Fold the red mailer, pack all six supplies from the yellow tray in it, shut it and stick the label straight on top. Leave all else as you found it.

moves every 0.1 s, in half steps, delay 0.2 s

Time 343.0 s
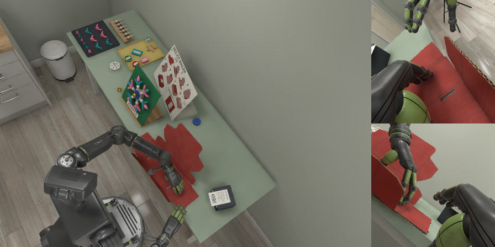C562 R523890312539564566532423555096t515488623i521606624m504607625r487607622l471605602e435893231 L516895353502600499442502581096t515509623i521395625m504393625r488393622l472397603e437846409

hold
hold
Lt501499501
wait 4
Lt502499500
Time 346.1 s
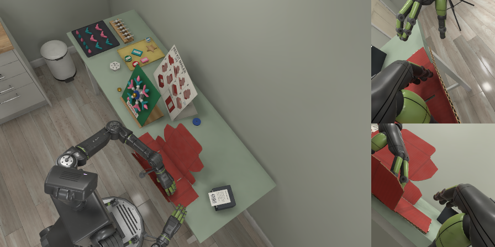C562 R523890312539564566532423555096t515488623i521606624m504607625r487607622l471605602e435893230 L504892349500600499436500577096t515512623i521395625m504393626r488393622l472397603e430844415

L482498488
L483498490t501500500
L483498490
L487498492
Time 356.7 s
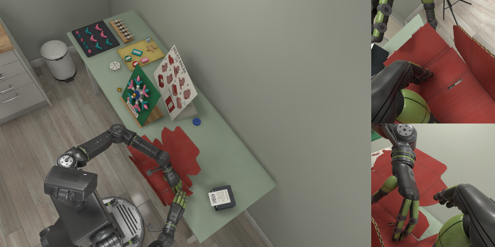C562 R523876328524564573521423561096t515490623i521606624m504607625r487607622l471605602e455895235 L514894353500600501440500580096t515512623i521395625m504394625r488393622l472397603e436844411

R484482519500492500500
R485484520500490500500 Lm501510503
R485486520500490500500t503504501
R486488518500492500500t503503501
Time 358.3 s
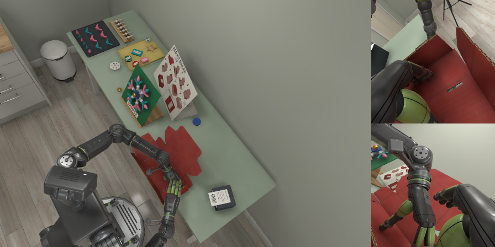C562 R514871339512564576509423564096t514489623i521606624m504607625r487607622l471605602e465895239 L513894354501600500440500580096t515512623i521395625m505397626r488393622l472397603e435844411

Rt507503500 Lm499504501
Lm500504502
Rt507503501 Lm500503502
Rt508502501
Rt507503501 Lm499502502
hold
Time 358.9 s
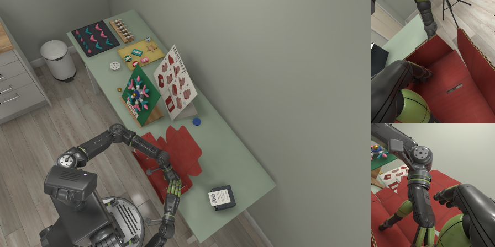C562 R514871339512564576509423563096t515488622i521606624m504607625r487607622l471605602e465895239 L513894354501600500441500580096t515512623i521395625m504396625r488393622l472397603e435844411

Lm499502502
Lm499501502
hold
Lm499500501
Lm499499501
hold
Lm499498501
hold
Lm499498501
Lm499497501
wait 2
Lm499496500
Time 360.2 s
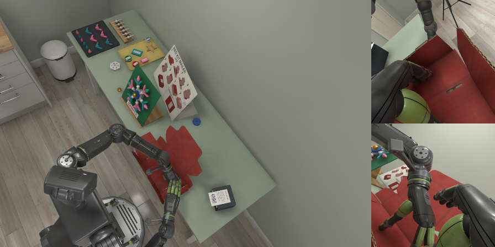C562 R514871339512564576509423563096t515489622i521606624m504607625r487607622l471605602e465895239 L513894354500600500441500580096t515512623i521395625m504395626r488393622l472397603e435844411

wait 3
Lm499496501
hold
Lm498496501
hold
Lm498495500
L496522498
hold
Lm498495500
hold
Lm498494500
Rt506503500
hold
Rt505503500
hold
Lm498493501
Rt505502501
Rt504502501
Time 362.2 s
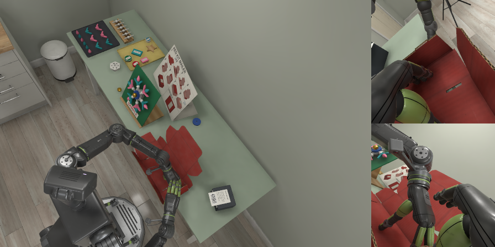C562 R514871339512564576509423563096t515489622i521606624m504607625r487607622l471605602e465895239 L513894354500600501441500580096t515512623i521395625m504394625r488393622l472397603e435844411

hold
Lm498493499
hold
Lm499492499
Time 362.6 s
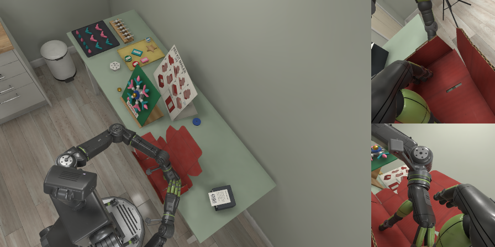C562 R514871340512564576509423563096t515489622i521606624m504607625r487607622l471605602e465895239 L513894354500600500441500580096t515512623i521395625m504394626r488393622l472397603e435844411

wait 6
Lm498492499
hold
hold
hold
hold
Lm498493500
R502500499500502503500
R505500494498504501500
R508500487498506501500
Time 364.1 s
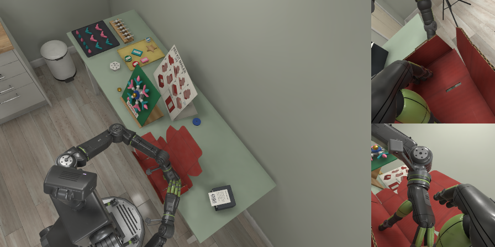C562 R514871340512564576509423563096t515489622i521606624m504607625r487607622l471605602e465895239 L513894354500600501440500580096t515512623i521395625m504393625r488393622l472397603e435844411

R513500481498508501500e488502496
R517500478498510501500t502501500
R517498478498510501500
R518498480496508501500
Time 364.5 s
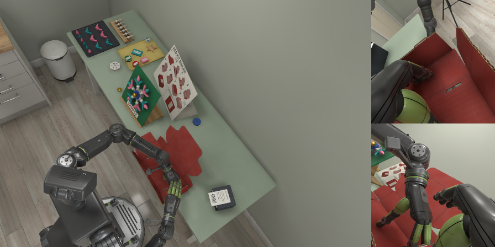C562 R515871337515565574512424564096t517491623i521606624m504607625r487607622l471605602e464895238 L513894354500600501441500580096t515512623i521395625m504394625r488393622l472397603e435844411

R521496481492508503500t501500500
R522496479491510504500
R524496478490510503500t500501500
R522496479490508503500
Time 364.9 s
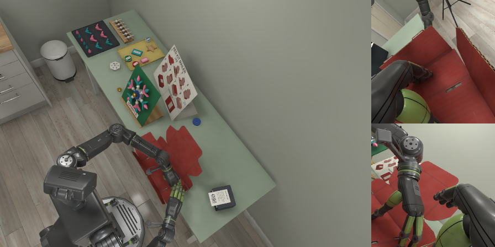C562 R519870333518568571517427566096t518491622i521606624m504607625r487607622l471605602e464895237 L513894354500600501441499580096t515512623i521395625m504394625r488393622l472397603e435844411

R516496484491506504500t498498501
R510496490494504502500t497496500
R507498495t497497500 Lm499492500
hold
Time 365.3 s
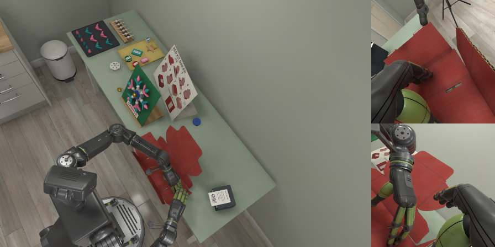C562 R523870328521573565523432570096t518491623i521606624m504607625r487607622l471605602e467893235 L513894354500600501441499580096t515512623i521395625m504394625r488393622l472397603e435844411

hold
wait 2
R504504499
hold
hold
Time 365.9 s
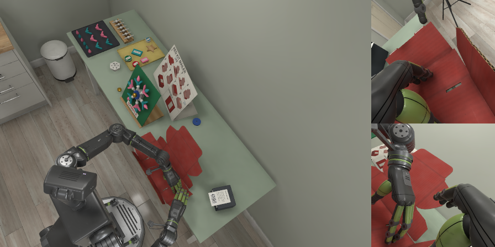C562 R524869328521574564523433570096t515488623i521606624m504607625r487607622l471605602e468893235 L513894354500600501440499580096t515512623i521395625m504394625r488393622l472397603e435844411

hold
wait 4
R504494502495504503500 L496514501
R510488503491508504500 L494506502506502508500
R516482506485514506500 L495496503503504505500
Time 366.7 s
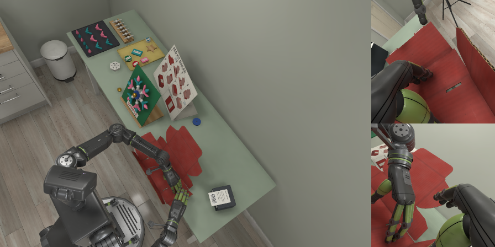C562 R524870328521574564523433570096t515488623i521606624m504607625r487607622l471605602e468893235 L513894354500600501440499580096t515512623i521395625m504394625r488393622l472397603e435844411

R519478509480518509500t500502501i500497501m500497500r500497500l500498501 L496482508502506503500
R518478514480518509500 L488474518501506502500m500502500
R518486519480518509500t500506501i500496501m500494500r500495500l501497502 L480476531500504500500m501506500
R519496523481520511500t500507502i500497501m500499501r500495500l501497502 L471486545m501507500
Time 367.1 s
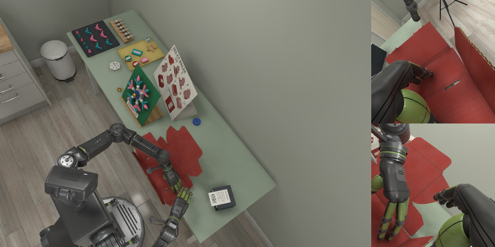C562 R527867329523582553533442574096t515488623i521605624m504606625r487606622l472604602e476892240 L512893355498600502443498582096t515512623i521395625m503386625r488393622l472397603e435843411

R520502528482520513500t500515503i500493502m500497501r500494500l501495503 L462494554
R519506531483520514500t500505500i500495500m500495500r500495500l500497501 L459498556e453496534
R521506529483520514500t500507499i500491500m500490500r500495500l500493503 L459498556e452494532
R522506528482520513500i500493499m500490500r500495500l500494503 L458498559e450496530
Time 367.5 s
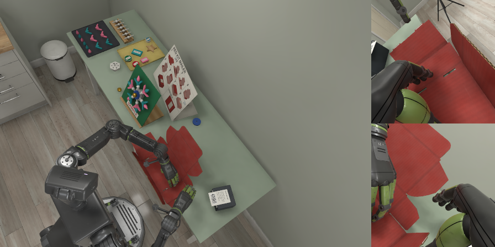C562 R532867333522590538549457576089t515497625i521600626m504602626r488600622l472600605e488889250 L507890364499600502444498583096t515512623i521395625m504393625r488393622l472397603e429842417

R521508527482520513500t500505500i500499500m500498500r500496500l500497502 L460498558e453500526
R521506527482520516500t500502500i500499500m500497500r500496500l500493502 L463500555e455500522
R522504528483518514500t500509500i500491500m500489500r500490500l500491501 L465502552e460500516
R522506531482518513500i500491499r500489500l500493501 L475508537t500501500e471502511
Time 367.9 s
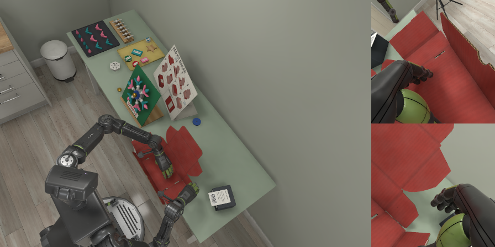C562 R537869339516596522564473572072t515504625i521591626m504592626r488593622l472593608e496885263 L499890377499600502444498583096t515512623i521395625m504393625r488393622l472397603e418841424

R521510527484518512500t500508499i500492499m500490499r500490500l500495500 L483512522
R516516523487514509500t500502500m500495500r500495500l500496500 L490516510
R510522517492510506500t500502500i500496500r500497500 L495514503
R505532514495506503500t500507500i500495500m500498500 L497516502
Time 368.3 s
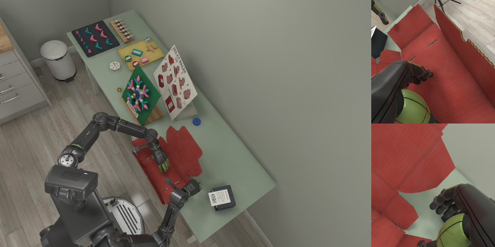C562 R542871345507599508576489564054t515513625i521582625m504581625r488582622l472584609e502879275 L493892385499600501444498583096t515512623i521395625m504393625r488393622l472397603e411842427

R501536512t500502500i500498500m499500500 L497516502
R500530510 L495518503
R499522508 L496520501
R499512506 L496520501
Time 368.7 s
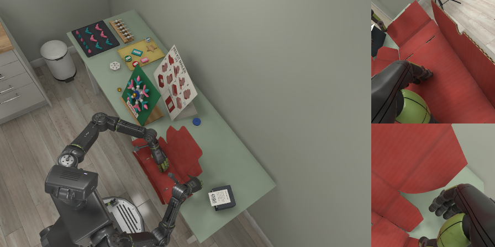C562 R544878348504600503579495561045t515518625i521578625m504578625r488579622l472581609e501879278 L493894386500600501444499583096t515513623i521395625m504393624r488393622l472397603e410843427

Rt500499500 Lm499502502
hold
R500498497 Lm499503503
hold
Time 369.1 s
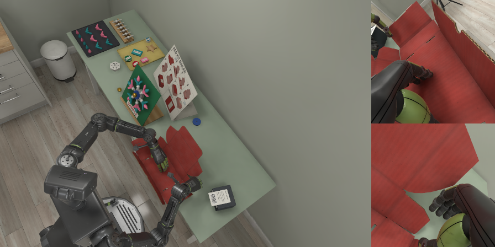C562 R543881349504600503579495561048t515516625i521578625m503578625r488579622l472581609e499881278 L492895387501600499444501583096t516513623i521395625m504392624r488393622l472397603e409844427

Lt499499500m499504503
R500498497 L497518500505500507500
hold
Lm499504502
R499498498
Lm498505502
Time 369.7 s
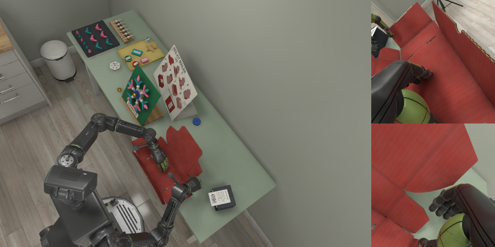C562 R543881349504600503579495561048t515515625i521578625m503578625r488579622l472581609e500881277 L493895387502600498444502583096t515512623i521395625m505392625r488393622l472397603e409844427

hold
R499502498 Lt500501499
R499508498 Lt499503498
R499516498 Lt499504498m498505502
R496522498 Lt500500501
R492522496 Lt501498502
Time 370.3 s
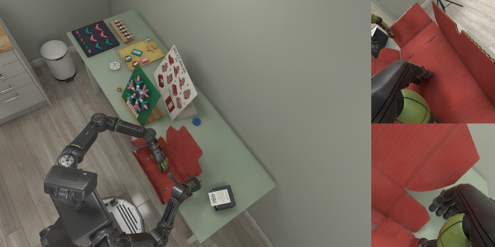C562 R543882349505600503579495561048t515515625i521578625m503578625r488579622l472581609e499881277 L493895387502600498444502583096t515514621i521395625m504393625r488393622l472397603e409844427

R488516494
R481510491 Lm498506503
R476504487 Lt500498501
R474502487
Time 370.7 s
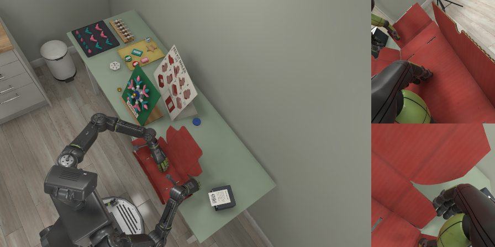C562 R541887348505600503579495561048t515515625i521578625m503578626r488579622l472581609e497883275 L493895387502600498444502583096t515514622i521395625m504393625r488393622l472397603e409845427

R472502485 Lm498506502
R472500488
R471500491 Lt501499500
R473500492 Lm497506501
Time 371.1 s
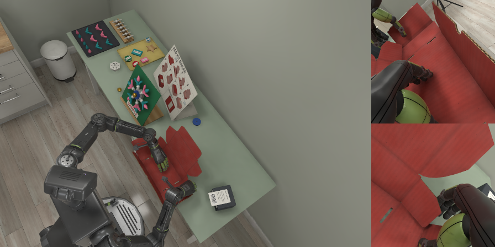C562 R535887345505600503579494561048t515515625i521579625m503578626r488579622l472581609e494886272 L493894386502600498444502583096t515512623i521395625m504393626r488393622l472397603e409844427

R471500494i501499501
R472498498 Lt498499500
R472496502
R470498506
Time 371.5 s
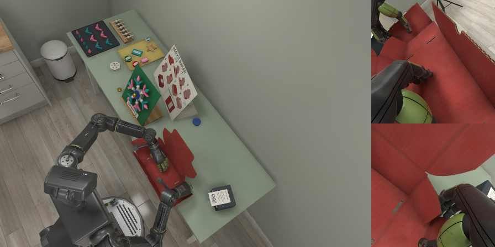C562 R529887344505600503579494561048t515515625i521579626m503578626r488579622l472581609e492888271 L493895386502600498445502583096t515512623i521395625m504394625r488393622l472397603e409845427

R470498509 Lt501499501
R473498510i500499499 Lm498505502
R474498511
R476498515502496499500
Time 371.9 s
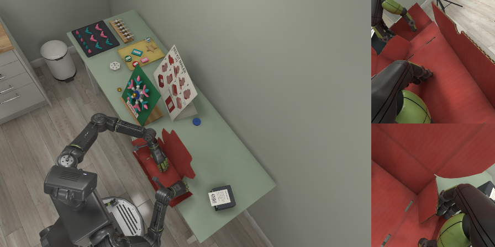C562 R523887345505600503579494561048t515515625i521578626m503578626r488579622l472581609e490889272 L493895386501600498445502583096t514512623i521395625m503394625r488393622l472397603e409845426

R477496519503490498500 Lt501500500m499505502
R479498522502486496500
R482500523504482495500 Lm499506502
R487500524505484497500
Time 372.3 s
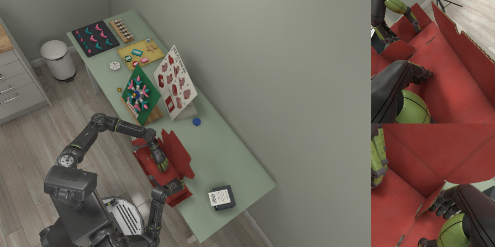C562 R518886349506600505576493564048t515515625i521578625m503578626r488579622l472581609e488890274 L493895386501600499445502583096t515512623i521395625m504393625r488393622l472397603e409844426

R493500525503490498500
R496498525
R497498524i500501500e509492516
R499496523e517486510
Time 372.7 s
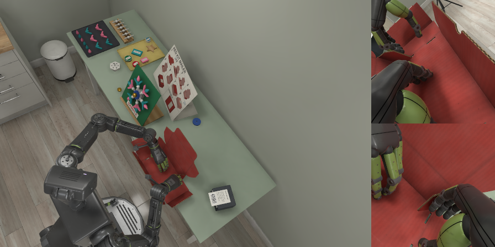C562 R516887355508599507570489571048t515515625i521577625m503578626r488579622l472581609e488890275 L493895386501600499445502583096t515512623i521395625m504393625r488393622l472397603e409844427

R505498521e519486509
R508500521e517486507
R507500520e517486507
R506498518e516486506 Lt501499500m498506503
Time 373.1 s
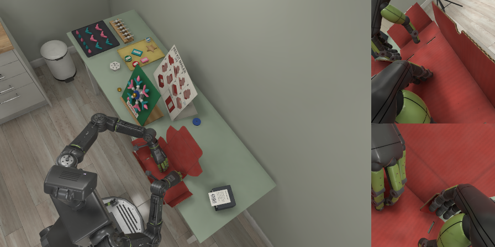C562 R516886360508599507570489571048t515515625i521578625m503578626r488579622l472581609e490887278 L493895386502600499445502583096t515512623i521395625m504393625r488393622l472397603e409844426

R505498514i500501501e515488504
R503498508e513492501
Lm498506502
Ri500501500 Lt501499500
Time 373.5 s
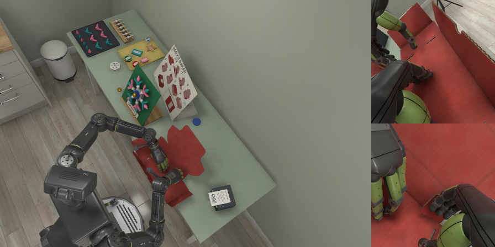C562 R517886363508599507570489571048t515515625i521578626m503578626r488579622l472581609e494884280 L493894386502600498445502583096t516511623i521395625m504393626r488393622l472397603e409844426

R502498499
Lt500498500
Lt500497500
hold
hold
